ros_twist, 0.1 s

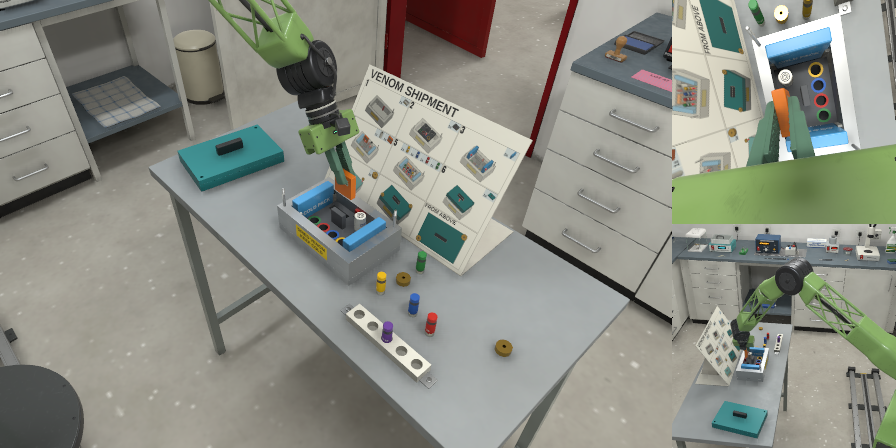R 1003 -98 138, 20 -43 -88, -91 -41 0, 13. Base. Camera 721 -900 818, 22 70 -68, 95 -31 -1

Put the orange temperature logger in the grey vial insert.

twist: {linear: {x: -0.021, y: 0.027, z: -0.116}, angular: {x: 0.00, y: 0.00, z: 0.00}}
gripper: {position: 0.000}
cmd_vel: {linear: {x: 0.000, y: 0.000}, angular: {z: 0.00}}
